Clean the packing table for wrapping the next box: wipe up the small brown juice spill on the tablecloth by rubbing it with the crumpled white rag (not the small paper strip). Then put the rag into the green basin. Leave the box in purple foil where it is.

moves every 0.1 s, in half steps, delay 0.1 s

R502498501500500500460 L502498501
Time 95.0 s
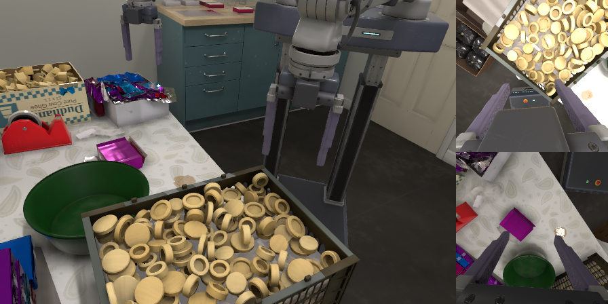C533 R445575476500600500597500474080e466512489 L532575364500600500403500526080e546512385

R498498503500506500460 L508498503
R490498508500518500460 L516498505
R476498518500538500500 L530498512
R464498527500558500500 L546498520
R452498534500574500460 L559498526
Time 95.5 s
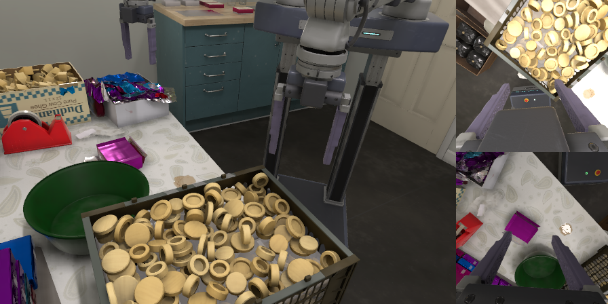C533 R441575479500600500589500455067e464512491 L536575366500600500403500526080e549512387

R445498538500584500468 L565498528
R444498540500588500500 L564498529
R444498540502590501500 L565498528
R445498538502588501500 L565498528
R443498537502588501500 L565498528
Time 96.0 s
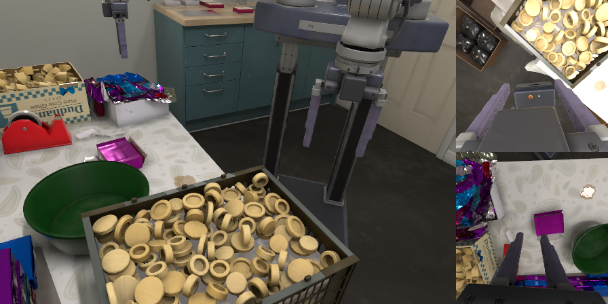C533 R426575489500600500531500405030e450512498 L553575374500600500403500526080e564512394

R443498537500588500500 L564498527
R444498540499590502500 L564498529
R443498542501588503500 L566498530
R445496541502588501500 L566498530
R447498538500584500500 L565498528
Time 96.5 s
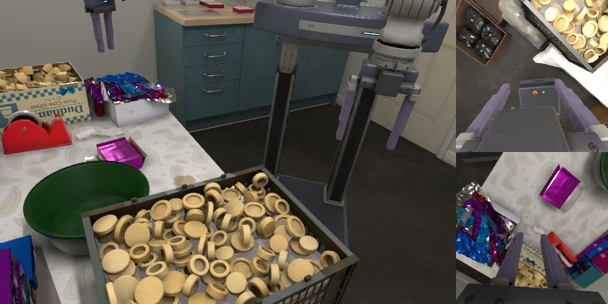C533 R410575500500600500451500413030e436512506 L570575381500600500403500526080e580512403

R450498534500578500500 L560498524
R460498529500562500500 L546498520
R475498517500542500500 L532498513
R489498510502524501500 L519498507
hold
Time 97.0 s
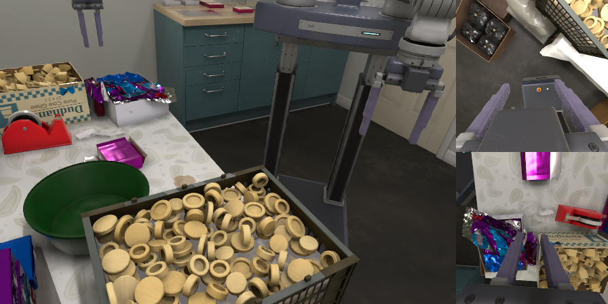C533 R399575507501600500412501453030e424512513 L582575387500600500403500526080e592512410

hold
hold
R500500500 L500500500
R500506500e499508502 L502508501e500508500
R503516499e501518503 L503516499e500518500
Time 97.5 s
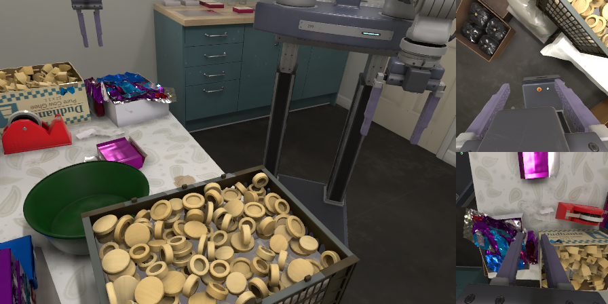C533 R399575507500600501411501455030e423512513 L583575387500600500403500526080e593512410

R503526499e502528501 L503526499e500528500
R503534499e502536501 L501534498e500536500
R501542498e501542503 L502542501e500542500
R503550499e501544503 L502550501e500544500
R502556501e501546503 L502558501e500546500
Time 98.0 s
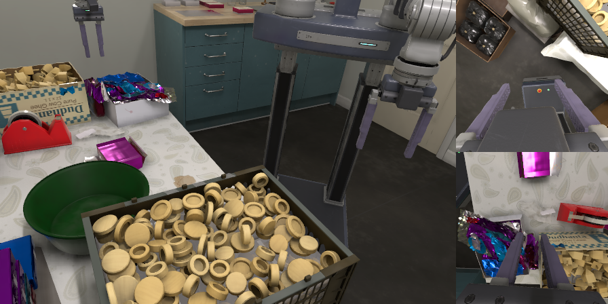C533 R399584507500600500411501455030e423520513 L583584387500600500403500526080e593520410

R502556501e501544503 L501556498e500544500
R500556500e499544502 L501558498e500544500
R501556498e500544500 L503556499e500544500
R503554499e502544501 L502556501e502544501
R503556499e502544501 L502558501e500544500
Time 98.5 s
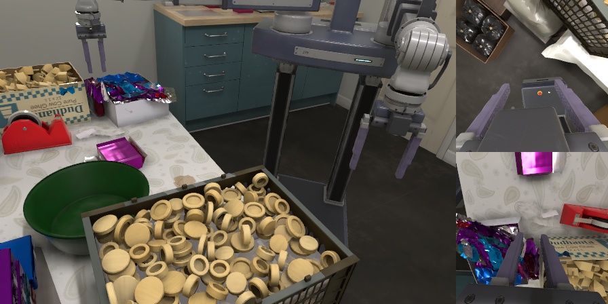C533 R399597507500600501411501455030e423533513 L583597387500600500403500526080e593533410

R502556501e501544503 L503558499e500544500
R502556501e501544503 L503558499e500544500
R503558499e501544503 L501558498e500544500
R501558498e500544500 L500558500e500544500
R501556498e500544500 L502558501e500544500
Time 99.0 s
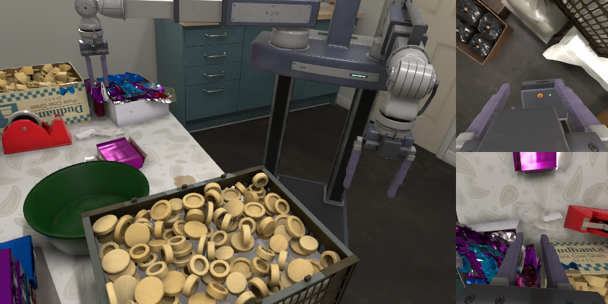C533 R399609507500600500411501455030e423545513 L583609387500600500403500526080e593545410

R502556501e501544503 L502558501e502544501
R502556501e501544503 L503556499e500544500
R503554499e501544503 L501554498e500544500
R501554498e502544501 L503556499e500544500
R501554498e500544500 L502556501e500544500
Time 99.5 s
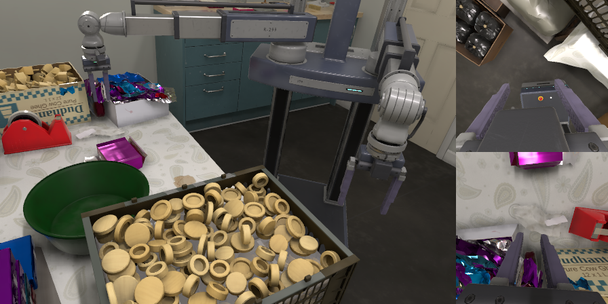C533 R399622507500600500411501455030e423558513 L583622387500600500403500526080e593558410

R502554501e501544503 L502556501e500544500
R502554501e501544503 L500556500e500544500
R502554501e501544503 L501556498e500544500
R501554498e502544501 L503556499e500544500
R501550498e502544501 L503552499e500544500
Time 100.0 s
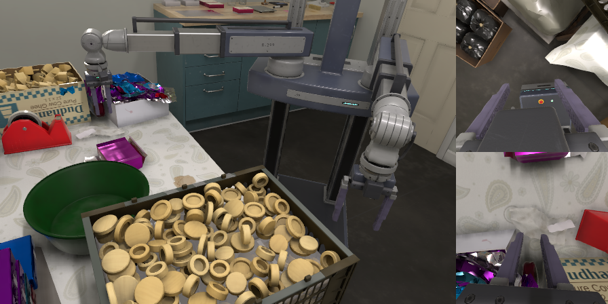C533 R399634507500600501411501455030e423570513 L583634387500600500403500526080e593570410

R501544498e502544501 L502544501e500544500
R502532501e501536503 L500534500e500536500
R502518501e501520503 L500518500e500520500
L503506499
L503500499
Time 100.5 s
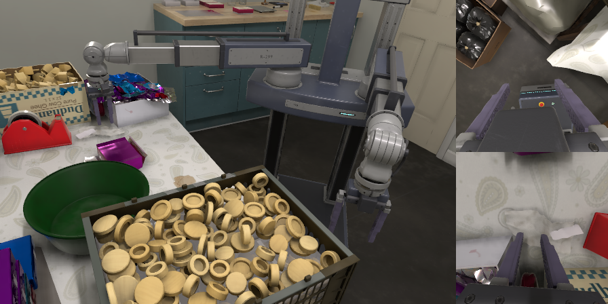C533 R399643507500600501411501455030e423580513 L583643387500600500403500526080e593580410

hold
hold
hold
R503506499e501508503 L502506501e500508500
R503520499e501522503 L502522501e500522500
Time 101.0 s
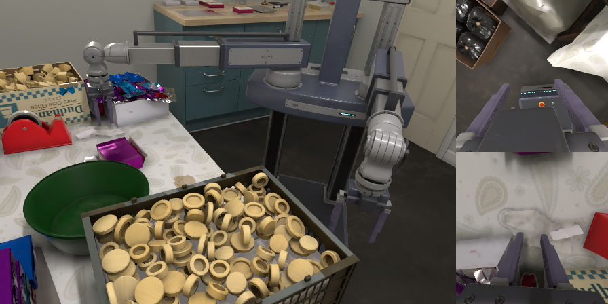C533 R399643507500600501411501455030e423580513 L583643387500600500403500526080e593580410

R500534500e501536503 L500536500e500536500
R500538500e499540502 L500538500e500540500
R500528500e501530503 L501528498e500530500
L503512499
hold
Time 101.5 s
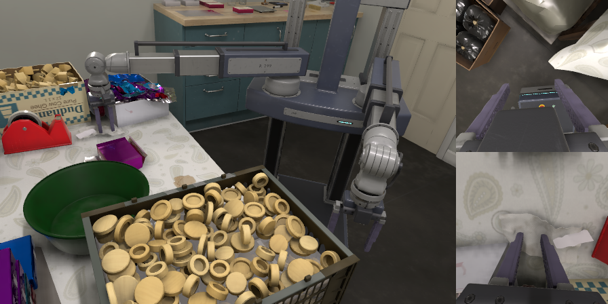C533 R399651507500600500411500455030e423588513 L583651387500600500403500526080e593588410

L500498500
hold
R503498499
R501498498500500500490
R497498498500500500490
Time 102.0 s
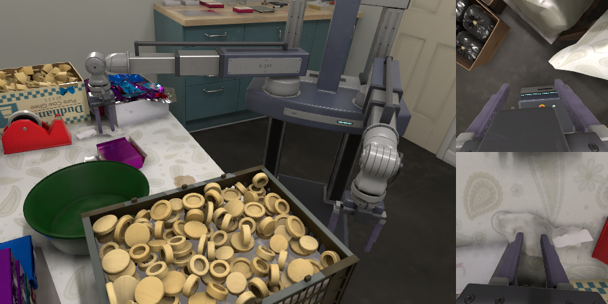C533 R399651507500600501411501455030e423588513 L583651387500600500403500526080e593588410

R493498496500500500490
R492498495
R492498495
R491498496499500502490
R492498497499500502490
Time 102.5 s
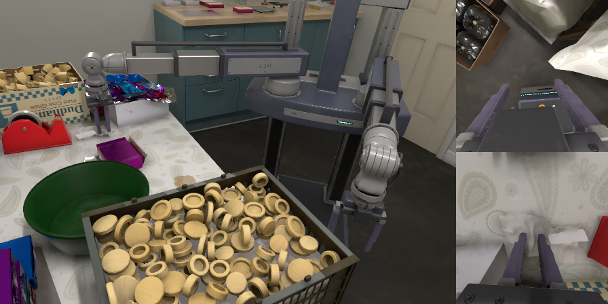C533 R397651506500600500411501455016e421588512 L583651387500600500403500526080e593588410

R497498498500500500494
R501498498500500500495
hold
hold
R500498500
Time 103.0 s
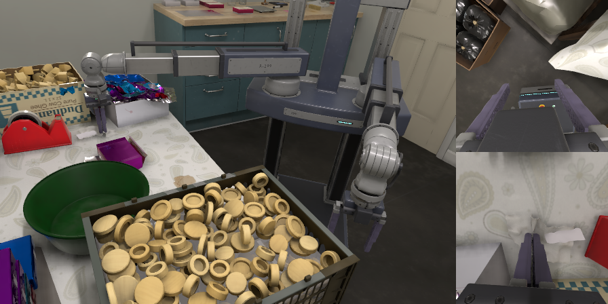C533 R396651506500600500411500455002e421588512 L583651387500600500403500526080e593588410

hold
hold
hold
R502492501 L500494500
R502478501e497482501 L500480500e500482500
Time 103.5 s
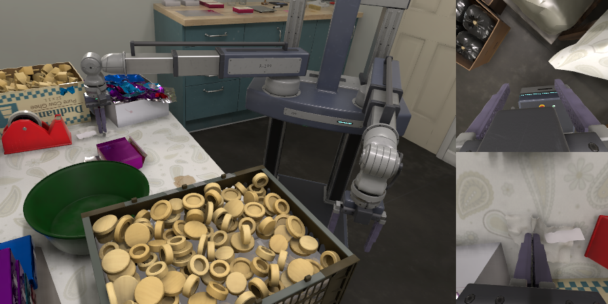C533 R396651506500600500411500455002e420588512 L583651387500600500403500526080e593588410

R501462498e498466499 L502462501e500466500
R501448498e498456499 L503450499e502456501
R503442499e498454499 L503444499e500454500
R502444501e499454502 L502446501e500454500
R502452501e497456501 L502454501e500456500
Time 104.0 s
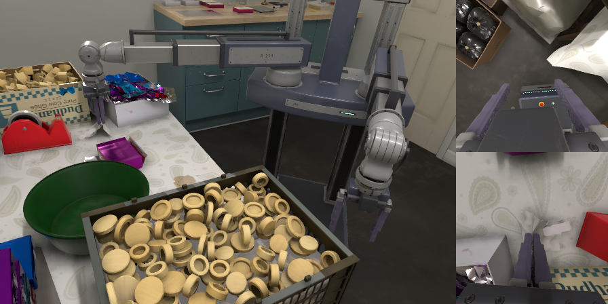C533 R396641506500600500411500455002e420579512 L583641387500600500403500526080e593579410

R500468500e497470501 L500470500e500470500
hold
hold
hold
L503498499
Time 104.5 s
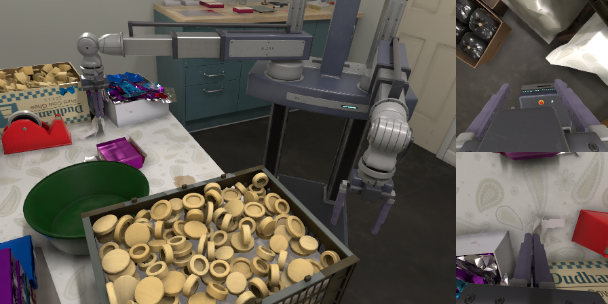C533 R396636506500600500411500455002e420573512 L583636387500600500403500526080e593573410

hold
hold
hold
hold
hold
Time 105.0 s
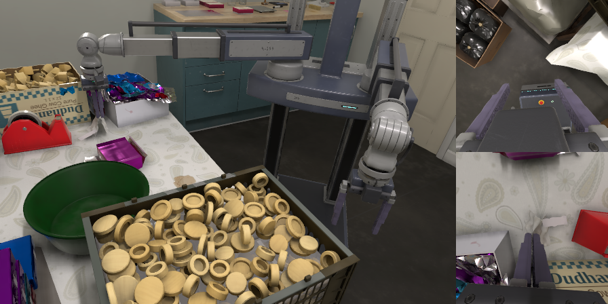C533 R396636506500600500411500455002e420573512 L583636387500600500403500526080e593573410

hold
hold
hold
hold
hold
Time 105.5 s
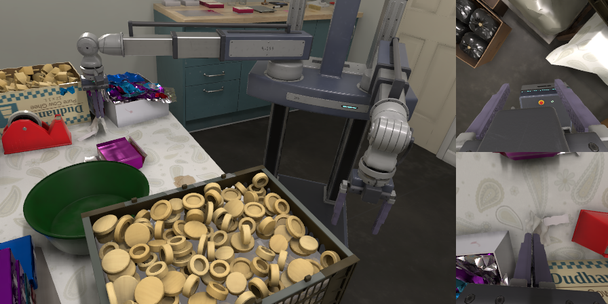C533 R396636506500600500411500455002e420573512 L583636387500600500403500526080e593573410

hold
hold
hold
hold
hold
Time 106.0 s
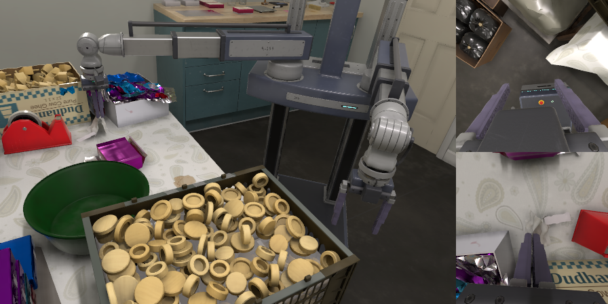C533 R396636506500600500411500455002e420573512 L583636387500600500403500526080e593573410

hold
hold
R517496499
R534496498
R563496495
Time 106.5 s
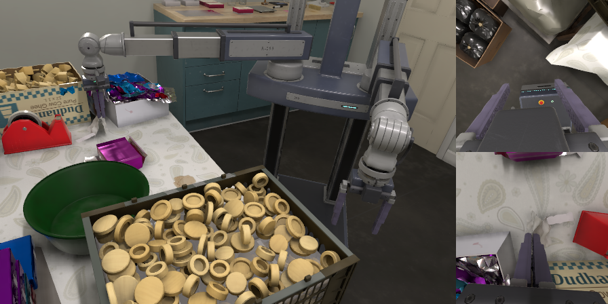C533 R398636506500600500411500455002e421573512 L583636387500600500403500526080e593573410

R586498491
R604498486
R607498481
R607498474
R608498465
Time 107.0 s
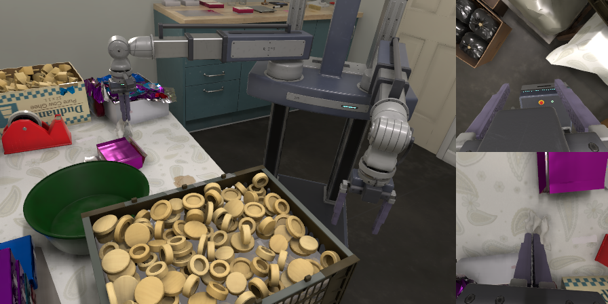C533 R422636502500600500411500455002e444573510 L583636387500600500403500526080e593573410

R603498454
R596498443
R591498432
R586498425
R582498420
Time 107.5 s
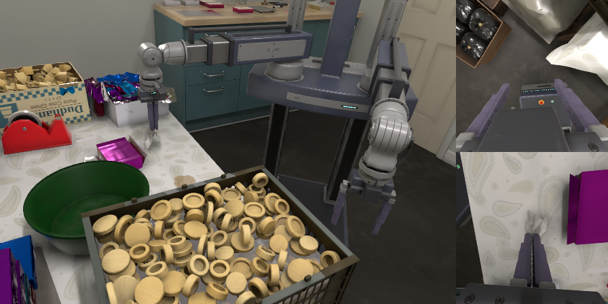C533 R448636487499600500411500455002e469573500 L583636387500600500403500526080e593573410

R576498415
R571498412
R564498411
R561498408
R556498405
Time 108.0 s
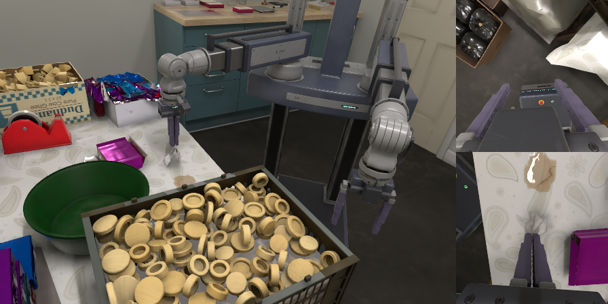C533 R467636464499600501411500455002e485573483 L583636387500600500403500526080e593573410

R551498409
R548498414
R535498437
R523498460
R511498483
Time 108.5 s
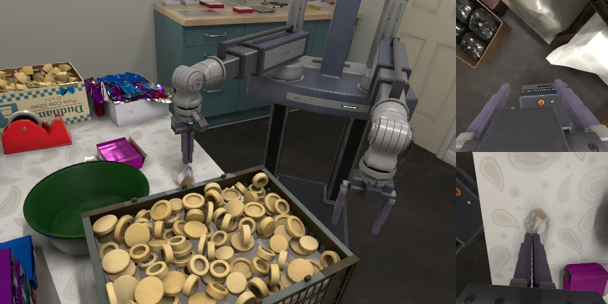C533 R479636443500600501411500455002e495573463 L583636387500600500403500526080e593573410

R503498495498500499500
hold
hold
hold
hold
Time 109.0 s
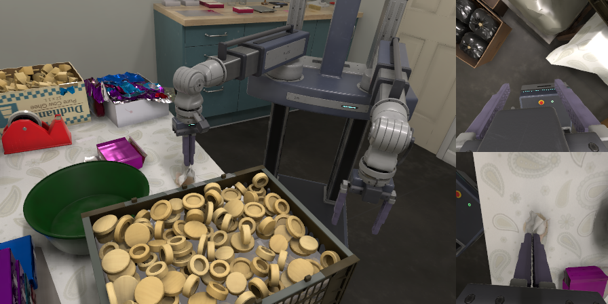C533 R480636442500600500411500455002e495573462 L583636387500600500403500526080e593573410

R502498501
hold
hold
R500508500e499510497 L500508500e500510500
R500524500e499526497 L500524500e500526500
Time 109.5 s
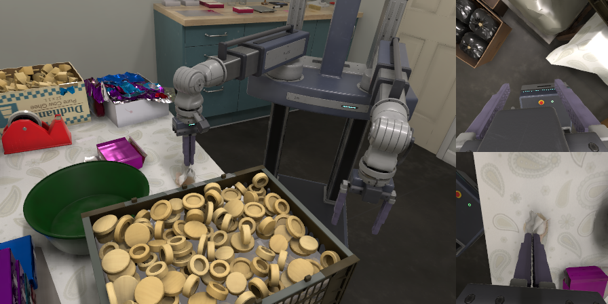C533 R480636442500600500411500455002e495573462 L583636387500600500403500526080e593573410

R500540500e499538497 L500540500e500538500
R500548500e500544500 L502548501e500544500
R502552501e500546500 L502552501e502546501
R502546501e500544500 L500548500e500544500
R503536499e501538498 L500538500e500538500
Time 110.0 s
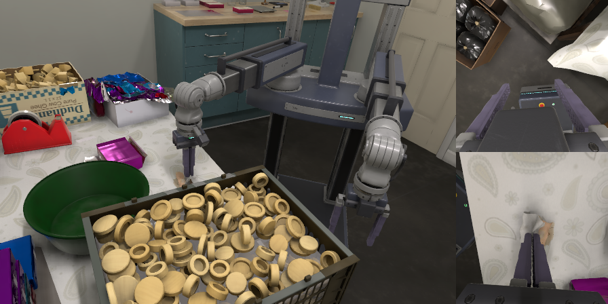C533 R480647442500600500411500455002e495583462 L583647387500600500403500526080e593583410

R501518498e499520497 Le500520500
R500502500
hold
hold
hold
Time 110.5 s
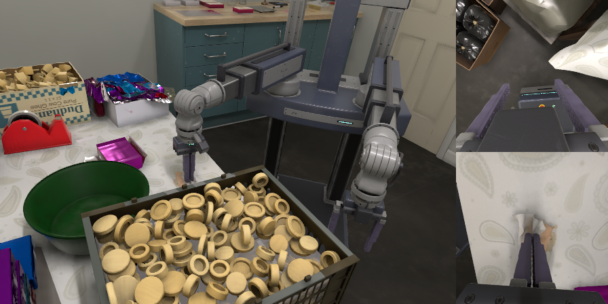C533 R480651441500600500411500455002e495588462 L583651387500600500403500526080e593588410

R497498508
R495498516
R489498517
R482498513
R478498505
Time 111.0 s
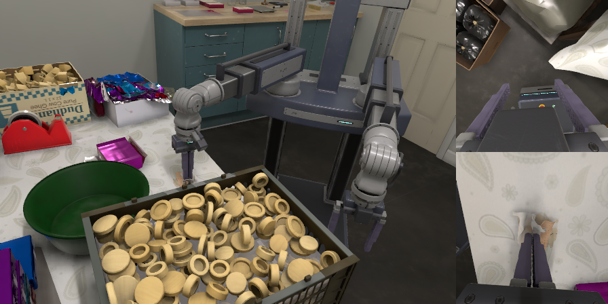C533 R478651444500600500411500455002e494588464 L583651387500600500403500526080e593588410

R479500496
R481500485
R485500479
R493500474
R506500473
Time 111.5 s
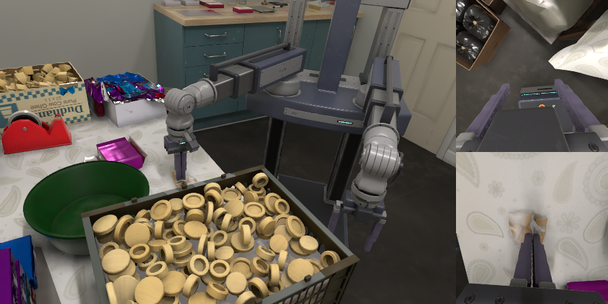C533 R474651442500600500411500455002e490588462 L583651387500600500403500526080e593588410

R519498474
R526498481
R530498493
R533498504
R529498518
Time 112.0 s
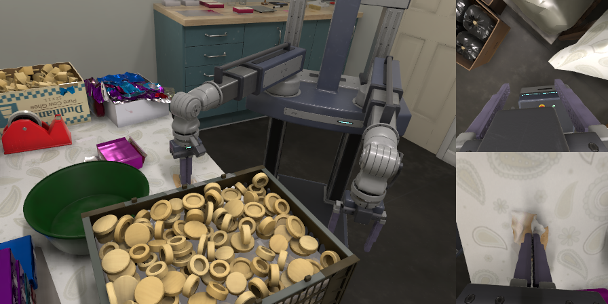C533 R479651437500600500411500455002e493588458 L583651387500600500403500526080e593588410

R521498530
R507498538
R492498538
R477498533
R464498522
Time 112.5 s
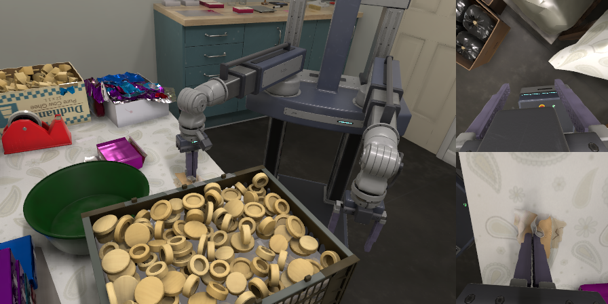C533 R481651445500600500411500455002e497588465 L583651387500600500403500526080e593588410

R458498506
R457498489
R462498471
R472498458
R492500450
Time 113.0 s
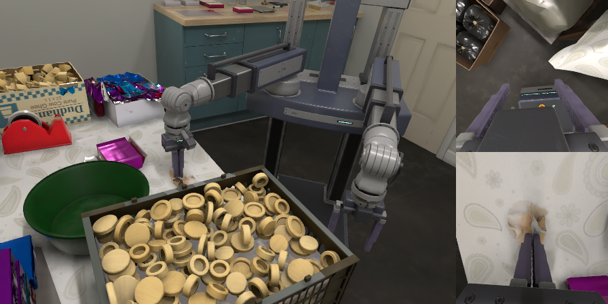C533 R471651444500600500411500455002e488588464 L583651387500600500403500526080e593588410

R513498447
R534498455
R547498471
R555498495
R557498515
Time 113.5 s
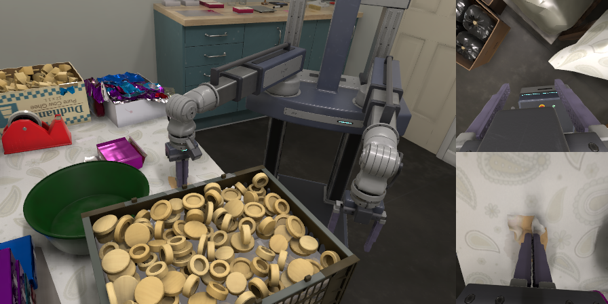C533 R478651433500600500411500455002e491588454 L583651387500600500403500526080e592588410

R547498537
R533498552
R511498561
R487498561
R462498549
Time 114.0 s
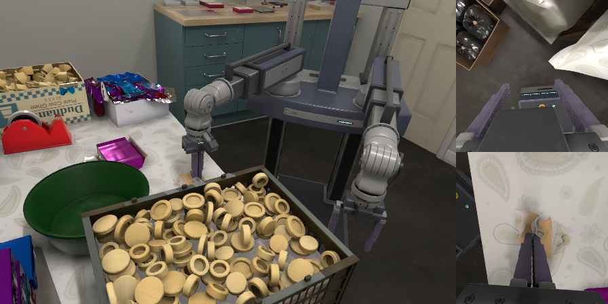C533 R486651445500600500411500455002e501588464 L583651387500600500403500526080e593588410

R442498534
R431500508
R433498483
R445500456
R466498435
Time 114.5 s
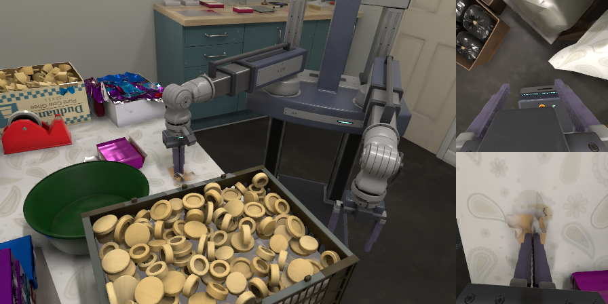C533 R470651448501600500411500455002e488588468 L583651387500600500403500526080e593588410

R492498424
R518500424
R548498440
R568498460
R578498493
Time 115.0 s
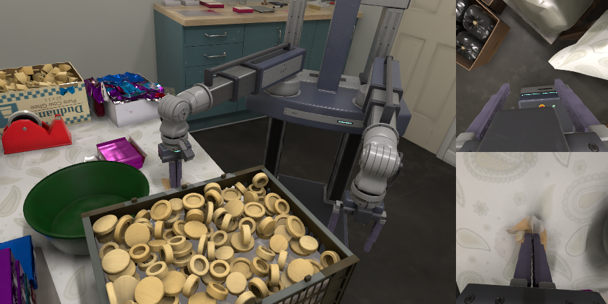C533 R474651431500600500411500455002e487588452 L583651387500600500403500526080e592588410

R574498521
R558498551
R536498570
R506498580
R478498576
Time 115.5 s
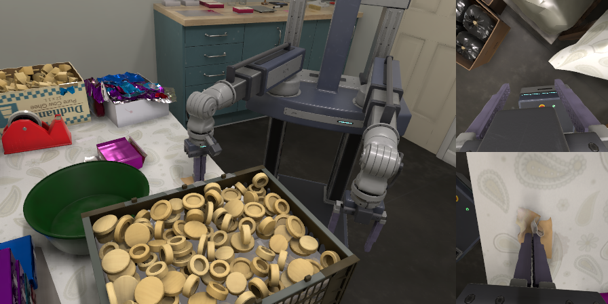C533 R488651442500600500411500455002e502588461 L583651387500600500403500526080e593588410

R450500556
R432500532
R422500503
R426500474
R442500449
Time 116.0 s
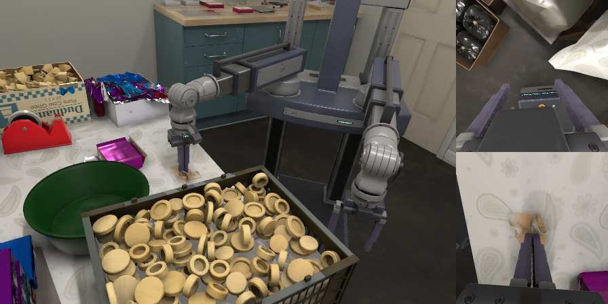C533 R473651450501600500411500455002e491588470 L583651387500600500403500526080e593588410

R464498437
R486498441
R500498455
R505498474
hold
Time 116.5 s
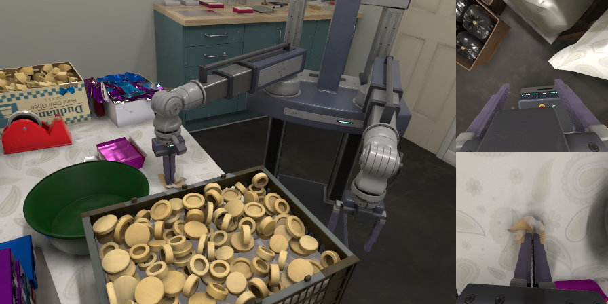C533 R467651438500600500411500455002e483588457 L583651387500600500403500526080e592588410

hold
hold
R503496499 L502496501
R503488499e500490500 L500488500e500490500
R500476500e498478499 L500476500e500478500
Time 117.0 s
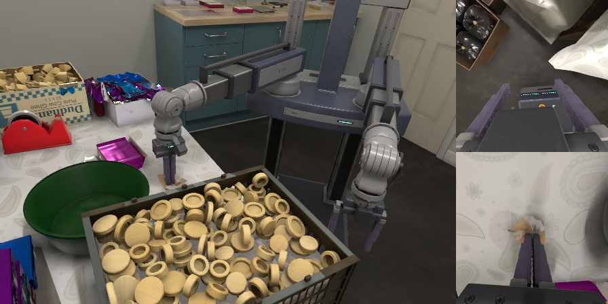C533 R467650437500600500411500455002e483588456 L583650387500600500403500526080e593588410

R500462500e498466499 L500462500e500466500
R500450500e498458499 L502452501e502458501
R502442501e500454500 L502444501e500454500
R502442501e500456500 L502442501e500456500
R502440501e500456500 L500440500e500456500
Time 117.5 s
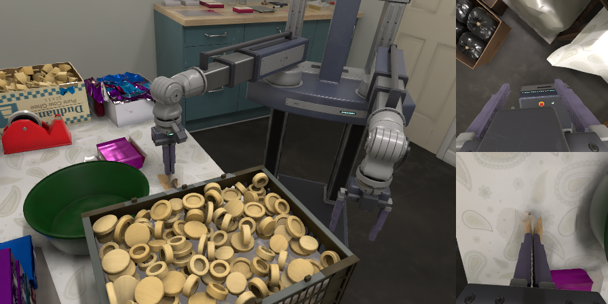C533 R467640437500600500411500455002e483579456 L583640387500600500403500526080e593579410

R500438500e498456499 L500440500e500456500
R500440500e498456499 L500442500e500456500
R502438501e498456499 L502440501e500456500
R502440501e500456500 L502440501e500456500
R500438500e498456499 L502438501e500456500
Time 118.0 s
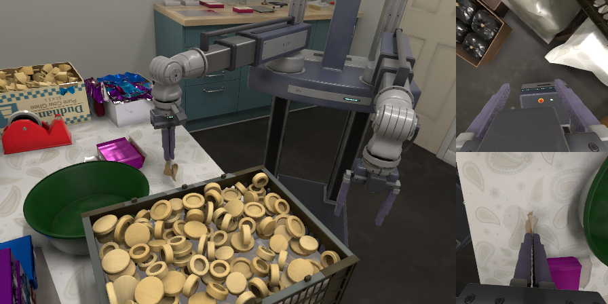C533 R467628437500600500411500455002e483566456 L583628387500600500403500526080e593566410

R500438500e498456499 L500438500e500456500
R502440501e500456500 L500440500e500456500
R502440501e500456500 L500440500e500456500
R500440500e498456499 L502440501e500456500
R500442500e498456499 L502442501e500456500
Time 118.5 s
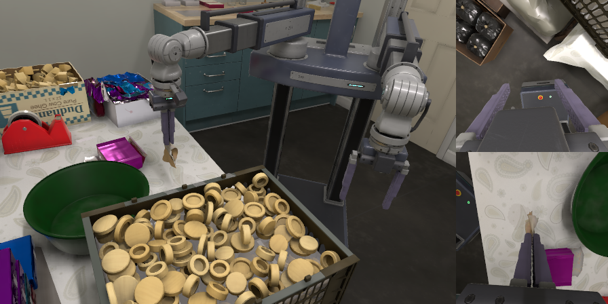C533 R467615437500600500411500455002e483554456 L583615387500600500403500526080e593554410

R502450501e500456500 L502450501e500456500
R502462501e500464500 L500462500e500464500
R502480501e498482499 L500480500e500482500
hold
hold
